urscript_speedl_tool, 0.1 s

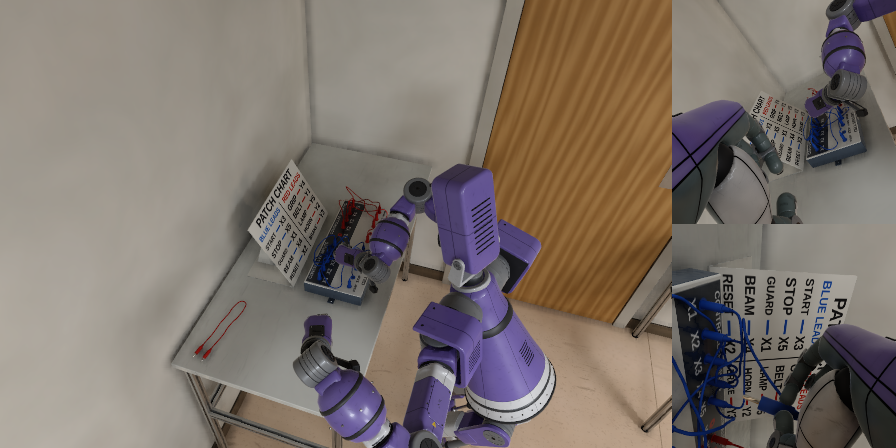R 36 1269 1155, 12 47 87, -99 -1 14, 1, tips 18 35 106, 20 56 108, 7 45 63, -10 43 56. L -37 1051 657, -1 96 27, 3 27 -96, 10, tips 18 -29 106, 18 -65 107, 6 -43 75, -10 -40 66. Base. Camera 1466, 0 70 71, 100 1 0

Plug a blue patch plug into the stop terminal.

speedl(in_tool([0.136, -0.015, 0.075, 0.02, -0.12, 0.00]), a=5) # right
rq_move(255) # right
set_thumb([0.000, 0.000, 0.000]) # right
set_index([0.000, 0.000, 0.000]) # right
set_middle([0.000, 0.000, 0.000]) # right
set_ring([0.000, 0.000, 0.000]) # right
speedl(in_tool([0.000, 0.000, 0.000, 0.00, 0.00, 0.00]), a=5) # left
rq_move(228) # left
set_thumb([0.000, 0.000, 0.000]) # left
set_index([0.000, 0.000, 0.000]) # left
set_middle([0.000, 0.000, 0.000]) # left
set_ring([0.000, 0.000, 0.000]) # left
set_base([0.000, 0.000, 0.00])
